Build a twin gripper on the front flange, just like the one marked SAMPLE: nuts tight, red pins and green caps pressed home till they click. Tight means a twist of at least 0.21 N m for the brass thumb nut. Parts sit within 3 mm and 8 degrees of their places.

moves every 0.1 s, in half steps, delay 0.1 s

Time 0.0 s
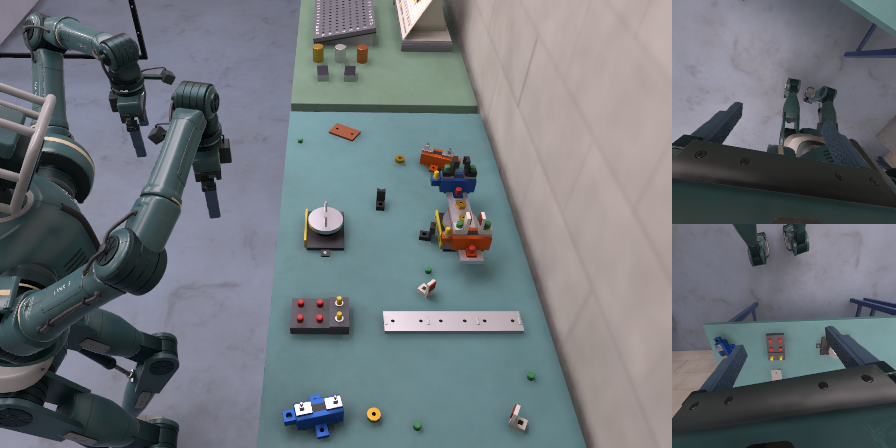C545 R449693458501600500480500598110e432667390 L399702514500600500520500402110e340661558

hold
R500494500 L500494500
R500480500e500482500 L500480500e500482500
R500464500e500464500 L500464500e500464500
R500456500e500456500 L500456500e500456500
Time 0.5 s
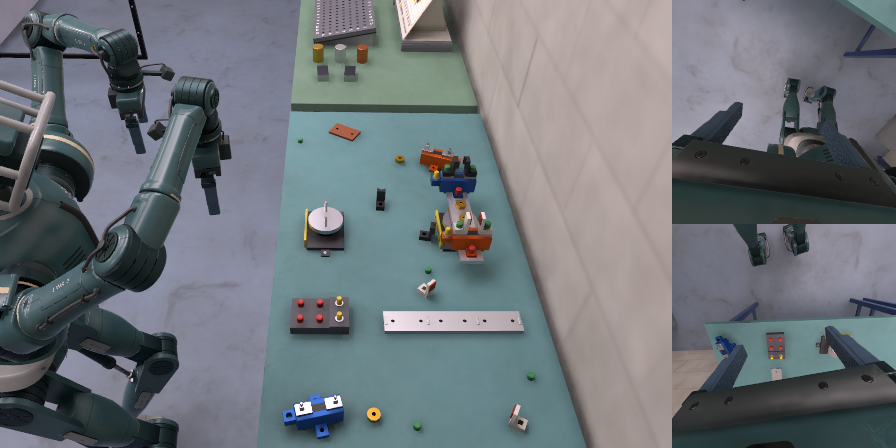C545 R449690458501600500480500598110e432665391 L399699514500600500520500402110e340660558

R500456500e500456500 L500456500e500456500
R500464500e502460498 L500464500e500460502
R500478500e502472498 L500478500e500472502
hold
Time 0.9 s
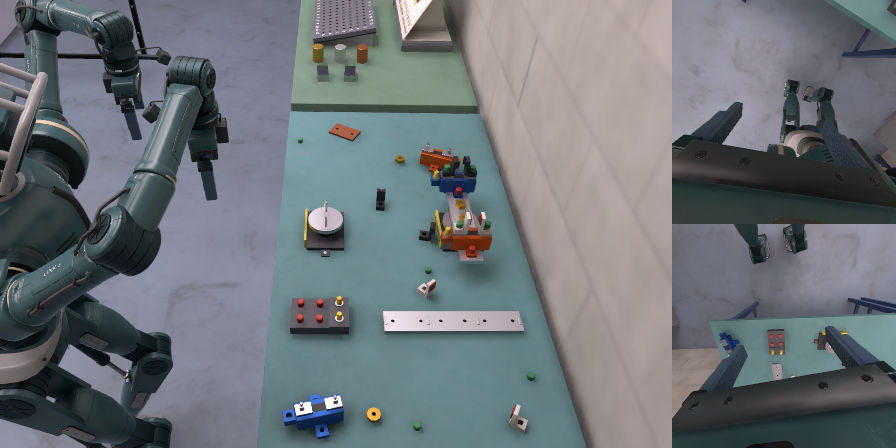C545 R449681458501600500480500598110e432656390 L399690514500600500520501402110e340650558

hold
hold
hold
hold
B504502500
